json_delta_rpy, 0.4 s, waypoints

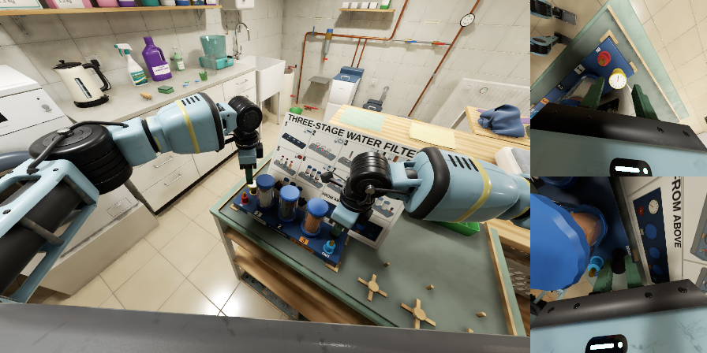R 414 -189 939, 0 0 -100, 78 -62 0, 22. L 566 78 985, 0 0 -100, 99 14 0, 49. Base. Head 3 45. Camera 152 4 1392, 71 4 -71, 5 -100 0

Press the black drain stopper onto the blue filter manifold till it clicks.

{"right": {"position": {"x": -0.1, "y": -0.9, "z": -9.4}, "grip": 0.12}, "left": {"position": {"x": 0.1, "y": -0.1, "z": -0.3}}}
